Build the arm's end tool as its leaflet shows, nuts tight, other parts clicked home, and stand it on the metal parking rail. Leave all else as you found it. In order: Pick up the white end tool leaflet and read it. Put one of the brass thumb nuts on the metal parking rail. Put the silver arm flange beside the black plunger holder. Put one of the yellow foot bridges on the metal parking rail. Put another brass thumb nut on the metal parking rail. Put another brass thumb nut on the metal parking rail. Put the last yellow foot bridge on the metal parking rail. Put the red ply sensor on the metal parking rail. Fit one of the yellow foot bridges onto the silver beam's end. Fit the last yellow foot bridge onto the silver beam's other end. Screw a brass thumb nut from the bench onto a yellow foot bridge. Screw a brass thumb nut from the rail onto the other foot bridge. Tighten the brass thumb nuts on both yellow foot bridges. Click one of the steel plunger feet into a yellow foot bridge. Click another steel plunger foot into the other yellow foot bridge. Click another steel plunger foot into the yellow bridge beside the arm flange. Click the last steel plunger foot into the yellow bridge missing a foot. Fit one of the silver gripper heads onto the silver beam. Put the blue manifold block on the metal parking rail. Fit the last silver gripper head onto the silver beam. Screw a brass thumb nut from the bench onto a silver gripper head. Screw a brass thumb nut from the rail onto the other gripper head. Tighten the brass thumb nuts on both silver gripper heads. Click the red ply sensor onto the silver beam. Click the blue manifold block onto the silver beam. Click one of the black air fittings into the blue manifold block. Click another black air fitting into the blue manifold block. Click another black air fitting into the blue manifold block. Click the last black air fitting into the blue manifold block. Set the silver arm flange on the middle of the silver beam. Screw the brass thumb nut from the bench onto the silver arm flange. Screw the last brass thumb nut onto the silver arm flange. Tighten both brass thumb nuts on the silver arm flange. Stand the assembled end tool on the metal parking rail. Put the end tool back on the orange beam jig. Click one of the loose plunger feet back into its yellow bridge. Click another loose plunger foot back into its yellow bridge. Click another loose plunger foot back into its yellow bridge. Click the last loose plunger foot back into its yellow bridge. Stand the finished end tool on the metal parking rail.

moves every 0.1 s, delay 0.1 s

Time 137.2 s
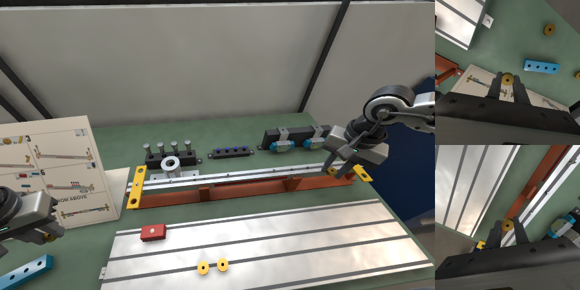C546 R583599324499600500417499556025e627529269 L410606285499600500410500456023e372534224 E493546

R552486526500465499500e501501497 L547484533500497500500e508488567
R541488521500472499500e500497500 L545484537e516485567
R528492515501480499500 L543484539500498499500
R515495509501489499500 L541485538500498499500
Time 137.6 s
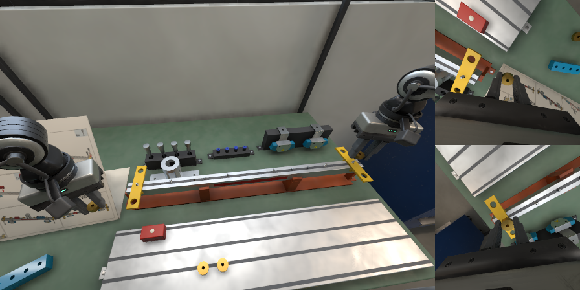C546 R602594333499600499402499518025e627529267 L428600298499600500412499453023e375529252 E493546

L538485536500498499500
R500500500500499500500 L531488529
L521492520501499500500
L510496510
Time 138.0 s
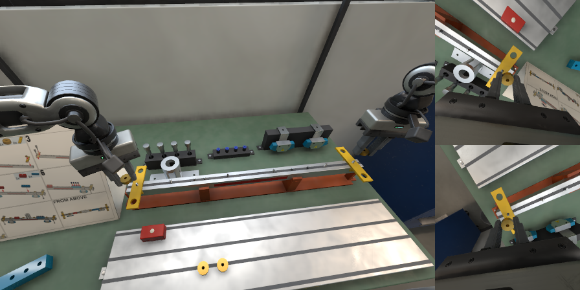C546 R606593335500600500400500508025e627529267 L445594314500600499413500451023e385526273 E493546

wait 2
L500500500
hold
L500501500
L500503500500498500500
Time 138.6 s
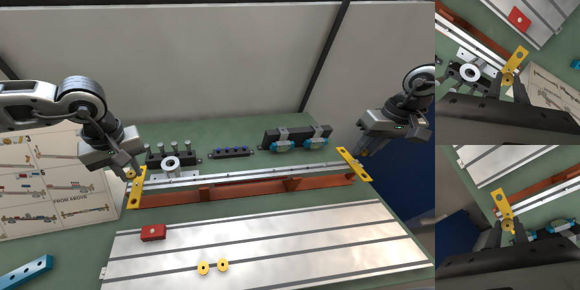C546 R606593335500600500400500508025e627529267 L447593316500600500413500450023e388525276 E493546

R500501500 L499506500500496500500
R500504500500498500500 L499511500500494500500
R500509500500495500500 L499514500500494500500
R499514500500494500500 L500514500500495500500
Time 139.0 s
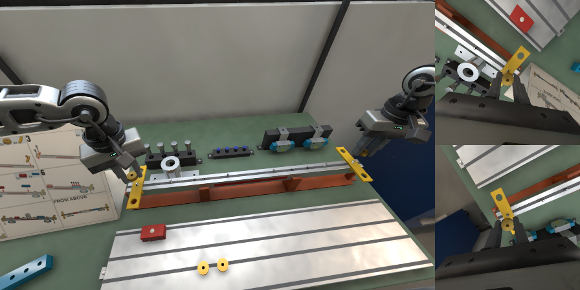C546 R606594335500600500400500507025e627529267 L447596316500600500416500446023e388527276 E493546

R499517500500494500500 L500512500500496500500
R500515499500496500500 L499510499e502501502
R500511499500498500500 L499507500500499500500
R500507500 L500503500
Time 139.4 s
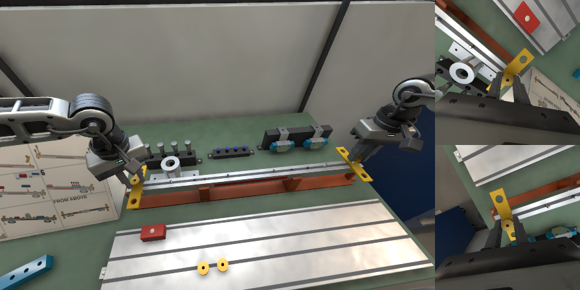C546 R605600335500600500400500499025e627530268 L446601315500600500419500441023e388529277 E493546

R500504501 L500503500
L500501500
hold
hold
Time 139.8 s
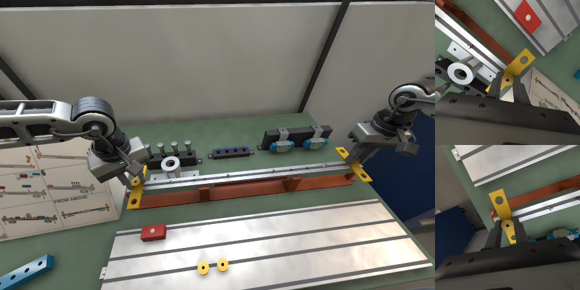C546 R605603335500600500400500499025e627530269 L446602316500600500419500441023e388529277 E493546

R500500500501523500500 L500501500500523500500
R500500500500547500500 L500501500500545500500
R500500500500557500500 L500501500500554500500
R500500500500558500500 L500501500500556500500e500498500
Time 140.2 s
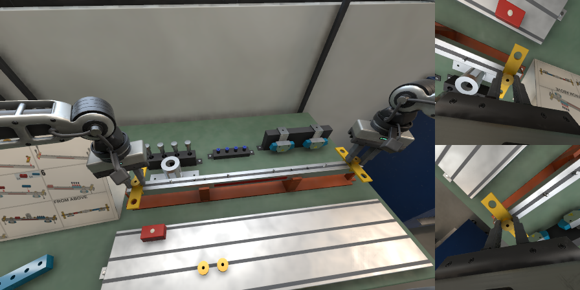C546 R605603335500600500409500541025e627530269 L447602316500600500402500478023e388529277 E493546

R500500500500558500500 L500501500500556500500
R500500501500558500500 L500501499500556500500
R500500501500558500500 L500501499500555500500
R500500500500558500500e499498500 L500501500500555500500e501497500
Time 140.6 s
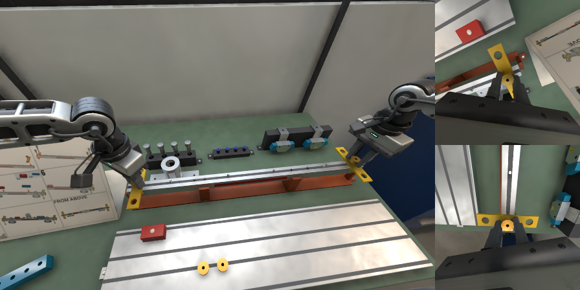C546 R605603335500600500471500596025e627531269 L447602316500600500418500557023e388529277 E493546

R501500500500558500500 L499501500500555500500
R501500500500558500500 L499501500500555500500
R501500500500558500500 L499501500500555500500
R501500500500558500500 L499501500500555501500e501498501
